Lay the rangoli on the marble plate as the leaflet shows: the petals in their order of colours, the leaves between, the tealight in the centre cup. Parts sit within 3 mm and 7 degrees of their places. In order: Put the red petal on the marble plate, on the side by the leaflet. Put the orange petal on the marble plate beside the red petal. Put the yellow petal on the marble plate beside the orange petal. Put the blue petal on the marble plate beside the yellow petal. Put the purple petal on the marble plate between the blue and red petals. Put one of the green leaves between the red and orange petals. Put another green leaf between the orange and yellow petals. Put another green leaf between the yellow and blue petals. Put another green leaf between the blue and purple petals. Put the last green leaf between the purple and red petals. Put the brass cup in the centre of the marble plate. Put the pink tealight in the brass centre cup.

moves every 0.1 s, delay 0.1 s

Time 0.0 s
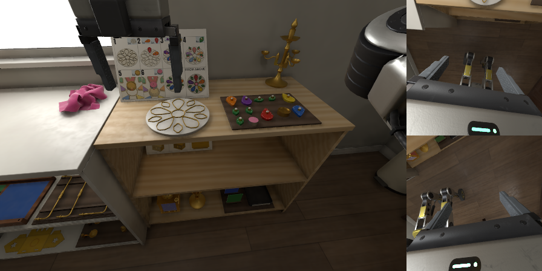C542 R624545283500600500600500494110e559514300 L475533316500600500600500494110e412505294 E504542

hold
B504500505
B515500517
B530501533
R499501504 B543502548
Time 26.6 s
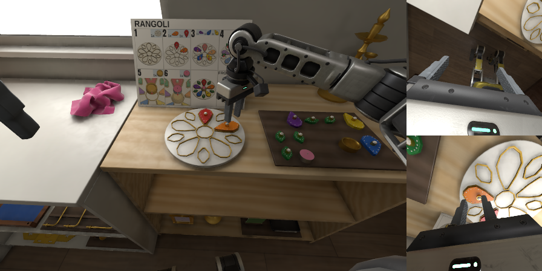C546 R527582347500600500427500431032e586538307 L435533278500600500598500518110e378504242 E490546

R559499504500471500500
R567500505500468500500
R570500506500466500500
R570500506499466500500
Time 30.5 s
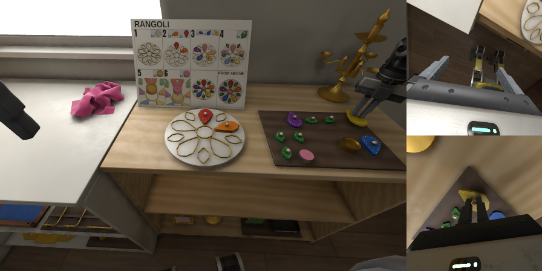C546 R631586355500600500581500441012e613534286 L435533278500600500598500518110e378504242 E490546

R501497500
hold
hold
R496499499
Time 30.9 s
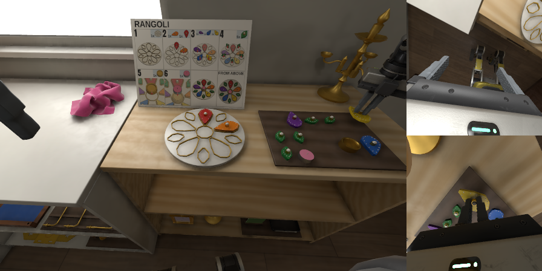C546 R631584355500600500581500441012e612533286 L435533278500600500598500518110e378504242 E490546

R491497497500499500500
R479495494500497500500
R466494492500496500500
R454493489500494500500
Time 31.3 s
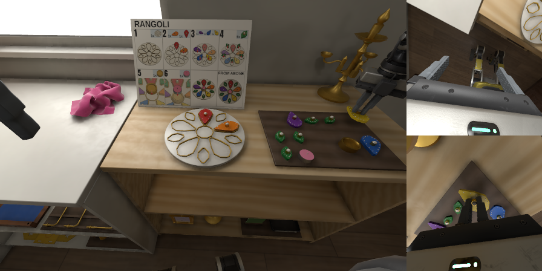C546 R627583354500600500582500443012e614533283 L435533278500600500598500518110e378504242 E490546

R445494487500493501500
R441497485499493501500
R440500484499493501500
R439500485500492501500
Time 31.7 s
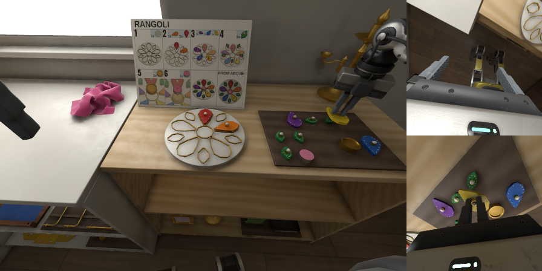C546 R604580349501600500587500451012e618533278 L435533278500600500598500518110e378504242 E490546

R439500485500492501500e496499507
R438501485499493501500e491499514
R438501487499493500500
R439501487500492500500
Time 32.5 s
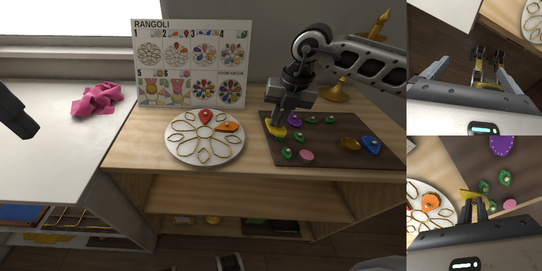C546 R547581335500600500596500473012e603536295 L435533278500600500598500518110e378504242 E490546

R442500484499492501500e465499527
R445502486499493501500
R450505489500494500500
R461509491500495500500
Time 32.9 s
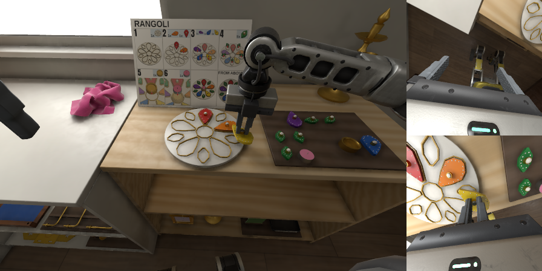C546 R524581329500600500599500483012e591536304 L435533278500600500598500518110e378504242 E490546

R474511494500497501500
R487511497
R496509499
R499505500
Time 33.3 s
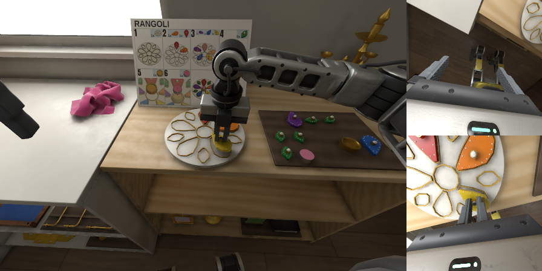C546 R512586326500600499599500488012e581538309 L435533278500600500598500518110e378504242 E490546

R499503500
hold
R500502499
hold
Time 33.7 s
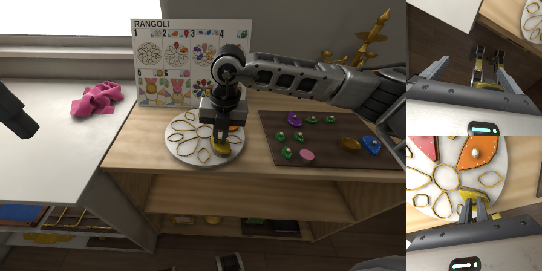C546 R511588326500600500599500488012e581539308 L435533278500600500598500518110e378504242 E490546

R500501500
hold
hold
R501503500500499500500
R501505500
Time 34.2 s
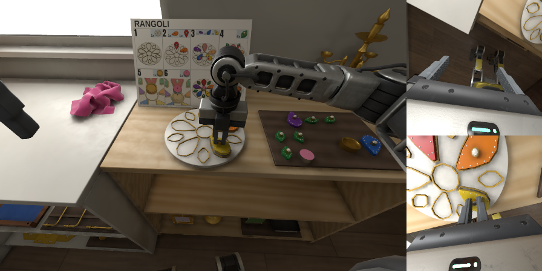C546 R511588326500600500599500488012e581540308 L435533278500600500598500518110e378504242 E490546

R501506501
R501505501501500500520
hold
R500502500500500500500
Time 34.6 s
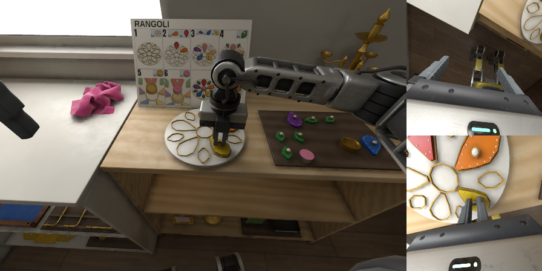C546 R512590326500600500599500489032e582541308 L435533278500600500598500518110e378504242 E490546

hold
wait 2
R500497500
R500493499
R501486499
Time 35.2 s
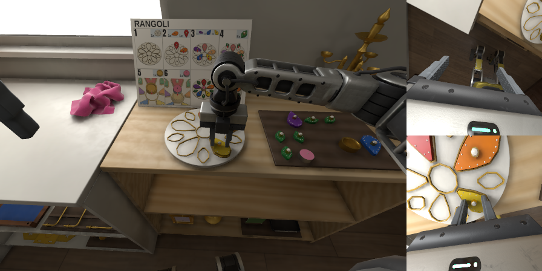C546 R512590326500600500599500489032e582541308 L435533278500600500598500518110e378504242 E490546

R505481500500502500500
R515481500500508500500
R528485500500515500500
R543491501500523500500
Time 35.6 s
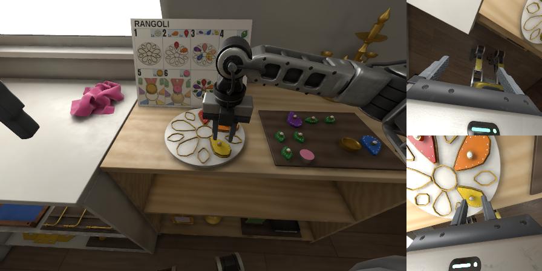C546 R515583325500600500599500484032e584537307 L435533278500600500598500518110e378504242 E490546

R553497501500529500500
R560500500499531500500
R562501499499532500500
R563501500500533499500
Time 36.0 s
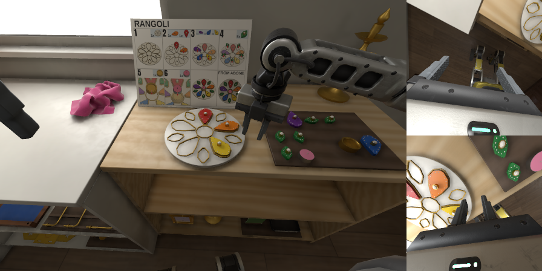C546 R537581326499600500584501446032e602536296 L435533278500600500598500518110e378504242 E490546

R563501501500533499500
R563500502500533500500
R563500502499532500500
R564501501499532500500
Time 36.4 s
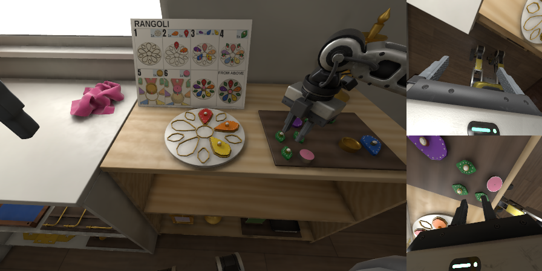C546 R569581326499600500541500409032e621533273 L435533278500600500598500518110e378504242 E490546

R564501501500533499500
R564501500500533499500
R563502501500532499500
R563504502500532499500
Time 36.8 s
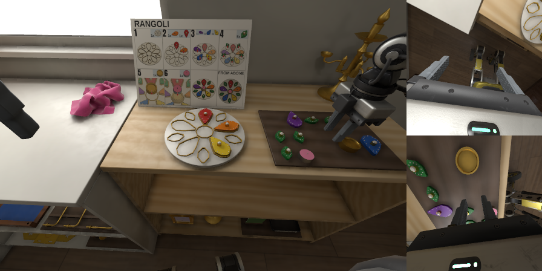C546 R594581326499600500497500400032e625531262 L435533278500600500598500518110e378504242 E490546

R560505503500531500500
R552506503500527500500
R542506501500522499500
R526504501500514499500
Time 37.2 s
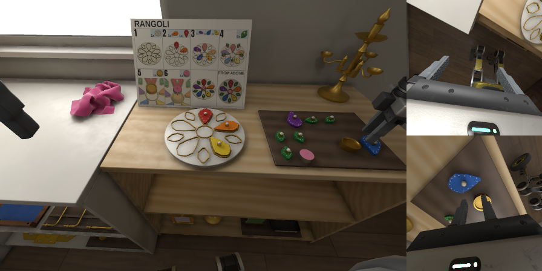C546 R620583327499600500453499412032e627530256 L435533278500600500598500518110e378504242 E490546

R512502501501506499500
R504501501
hold
R500500500500500500500
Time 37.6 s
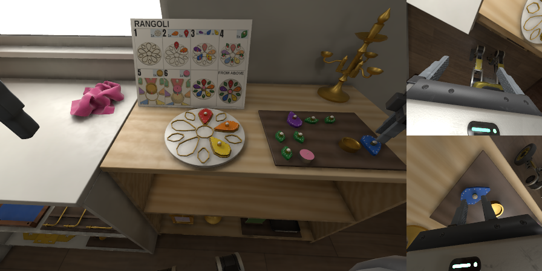C546 R627585327500600500441500419032e627530255 L435533278500600500598500518110e378504242 E490546

hold
R499501500
R500504500
R500508499
R500512499
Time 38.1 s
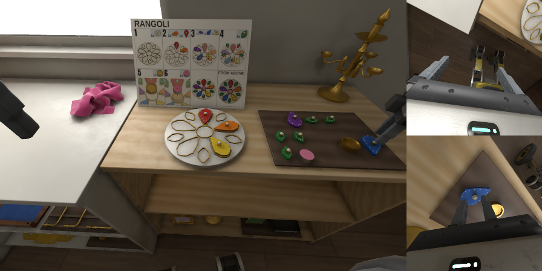C546 R627586327500600500441500419032e627530255 L435533278500600500598500518110e378504242 E490546

R500513500
R500510500
R500506500
R500503499
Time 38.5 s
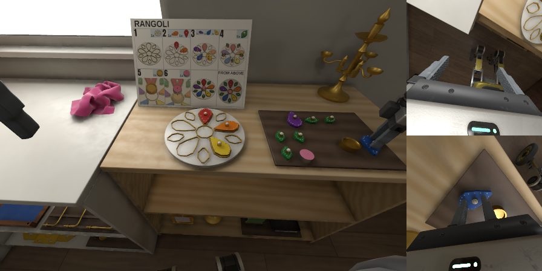C546 R627591327500600500441500419032e627530255 L435533278500600500598500518110e378504242 E490546

hold
hold
R500500500500500500468
hold
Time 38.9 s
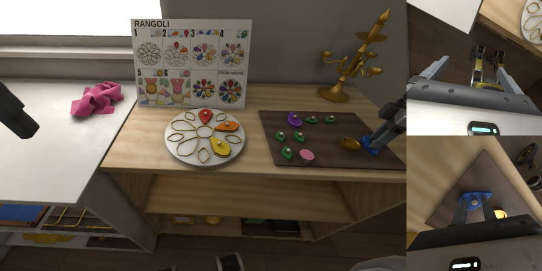C546 R627591327500600500441500419024e627530255 L435533278500600500598500518110e378504242 E490546

hold
hold
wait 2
R500493500
R499485501
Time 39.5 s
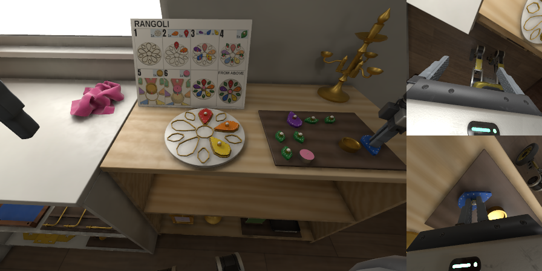C546 R627591327500600500441500419012e627530255 L435533278500600500598500518110e378504242 E490546

R499482501
R500484500
R500491500
R500497500
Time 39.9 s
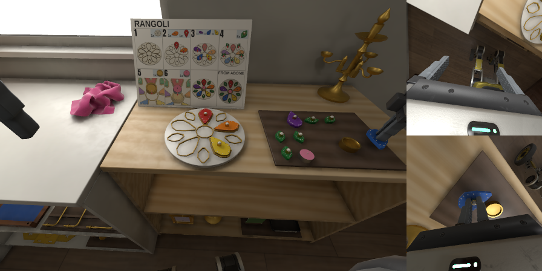C546 R627584327500600501441500419012e627529255 L435533278500600500598500518110e378504242 E490546

hold
hold
R497499500500498500500
R493498500500495500500
R482495499500489500500
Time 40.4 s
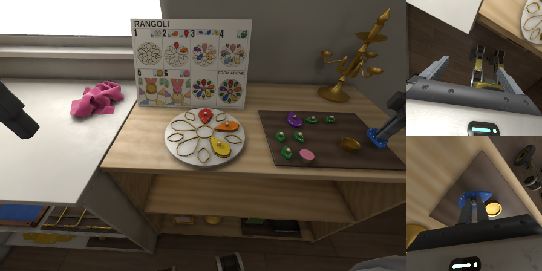C546 R626583327500600500443500418012e627529255 L435533278500600500598500518110e378504242 E490546

R469493499500481500500
R457493500500474500500
R449494501499469500500
R445496501499467500500
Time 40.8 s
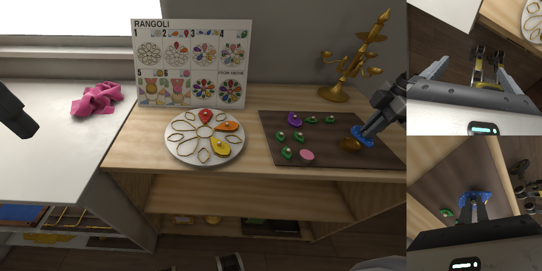C546 R608580327500600500479500402012e626530258 L435533278500600500598500518110e378504242 E490546

R445498500500467501500
R445500500500467501500e493502522 Le500500500
R445501500500467500500
R444499500500466500500
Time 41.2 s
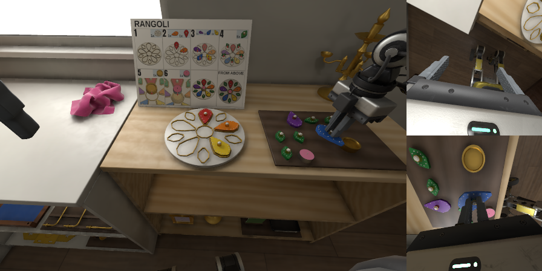C546 R586580327500600500523500403012e624531264 L435533278500600500598500518110e378504242 E490546

R444500498499466501500
R444500499500467501500
R443500499500467500500
R444501500500467500500
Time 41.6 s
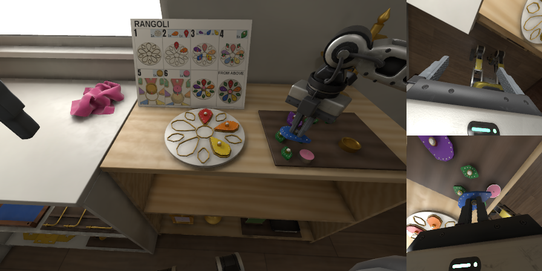C546 R561580327500600500569500427012e617534278 L435533278500600500598500518110e378504242 E490546

R445501502500467501500
R446501501500467501500e465503535
R447500500500467500500e462501533
R446500500500467500500e461500530
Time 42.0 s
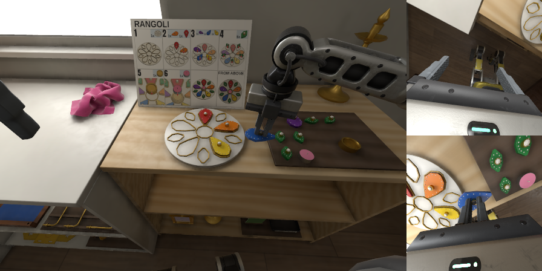C546 R534580327500600500597500477012e599536299 L435533278500600500598500518110e378504242 E490546

R445501501500467500500
R445500500500466501500
R446500498500467501500
R447503499501468501500
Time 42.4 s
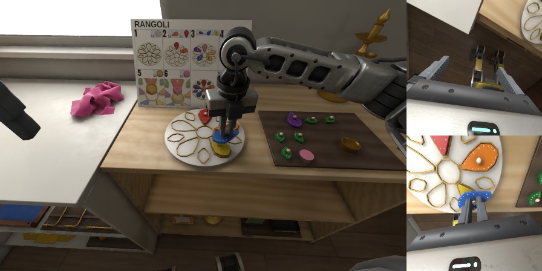C546 R510581327500600499596500528012e579537310 L435533278500600500598500518110e378505242 E490546

R450506499501469500500
R459509499500475500500
R469511499500482501500
R482511500500489501500
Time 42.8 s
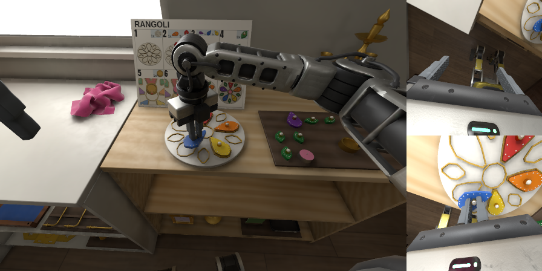C546 R491584326500600500578500563012e561538314 L435533278500600500598500518110e378505242 E490546

R493509500
R498506500500499500500
R499503500
R500502500
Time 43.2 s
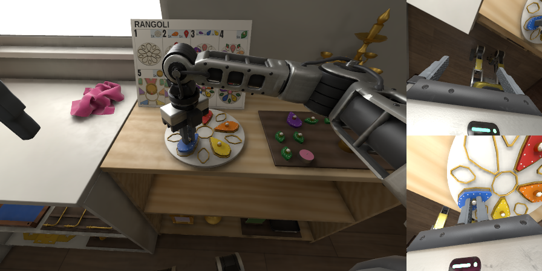C546 R489587326500600500575500566012e559539314 L435533278500600500598500518110e378505242 E490546

R501502500
R500502500
hold
R500501500
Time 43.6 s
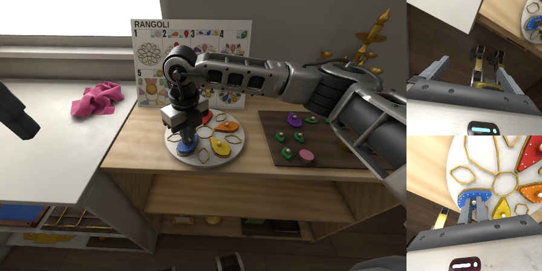C546 R489588326500600500575500566012e560539314 L435533278500600500598500518110e378505242 E490546

hold
hold
hold
R499502500
R499505500
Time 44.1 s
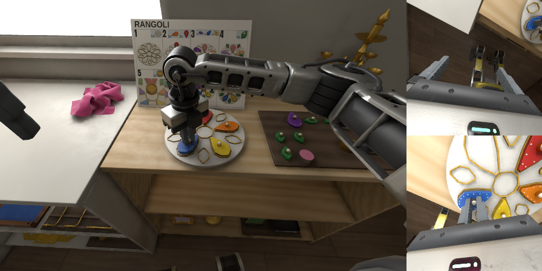C546 R489588326500600500575500566012e560539314 L435533278500600500598500518110e378505242 E490546

R500506500
R500505500500500500520
R500503500
hold
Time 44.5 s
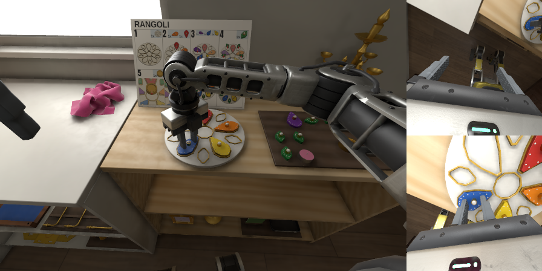C546 R489591326500600500575500566032e559541313 L435533278500600500598500518110e378505242 E490546

R500501500
hold
hold
hold
R500497500
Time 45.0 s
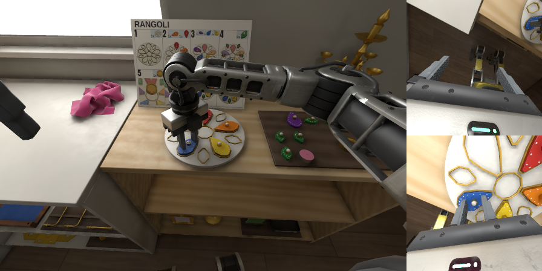C546 R489591326500600500575500566032e559541313 L435533278500600500598500518110e378505242 E490546

R500494500
R502487500
R505481502500502500500
R516480506500508500500
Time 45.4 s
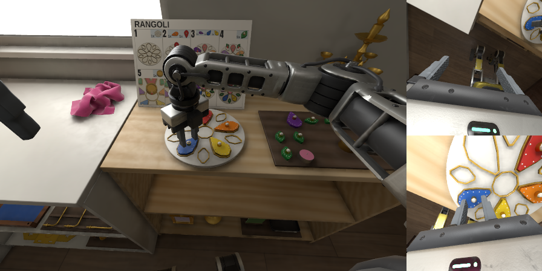C546 R490586327500600500576500565032e560538314 L435533278500600500598500518110e378505242 E490546

R529484509500515500500
R546492515500522500500
R558499520500528500500
R564502521500531500500
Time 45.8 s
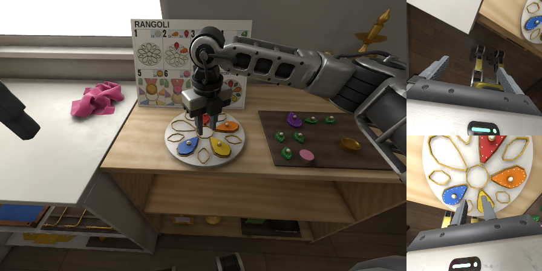C546 R505581332500600500590500543032e571536312 L435533278500600500598500518110e378505242 E490546

R565501522500532500500
R566499523500532500500
R567499523500532499500
R566502523500532499500
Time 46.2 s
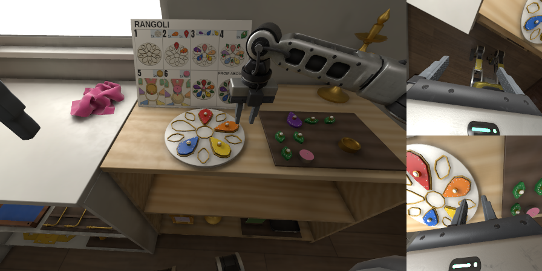C546 R534581342499600500600501495032e592536303 L435533278500600500598500518110e378505242 E490546

R564504523500532500500
R564506522500532500500
R563507521500531499500
R555507518500527499500
